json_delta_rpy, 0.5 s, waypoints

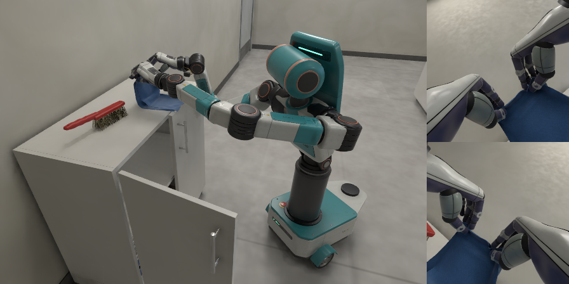R 600 -502 934, 74 -35 -58, 52 -25 82, 0, tips 15 39 122, 22 54 121, 4 51 120, -12 48 119, -28 50 106. L 660 -443 935, 42 -74 -52, -25 46 -85, 0, tips 16 -37 123, 21 -52 119, 5 -51 120, -13 -55 120, -28 -57 108. Camera 910 729 1350, -39 -75 -54, -89 46 0

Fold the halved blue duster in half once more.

{"right": {"position": {"x": -13.3, "y": 6.9, "z": -30.0}, "rotation": {"roll": 0.6, "pitch": 1.1, "yaw": 5.2}, "thumb": {"thumb_x": 0.1, "thumb_y": 0.8, "thumb_z": -0.2}, "index": {"index_x": -0.1, "index_y": -0.7, "index_z": 0.5}, "middle": {"middle_x": 0.1, "middle_y": -1.1, "middle_z": -0.6}, "little": {"little_x": 0.1, "little_y": 0.9, "little_z": 0.1}}, "left": {"position": {"x": -11.0, "y": 11.3, "z": -30.0}, "rotation": {"roll": 0.5, "pitch": 0.4, "yaw": 0.6}, "grip": 0.01, "thumb": {"thumb_x": 0.6, "thumb_y": -2.6, "thumb_z": -0.9}, "index": {"index_x": -0.2, "index_y": 3.0, "index_z": -1.2}, "middle": {"middle_x": 0.0, "middle_y": 0.9, "middle_z": -0.4}, "little": {"little_x": 0.2, "little_y": -0.7, "little_z": 0.3}}}
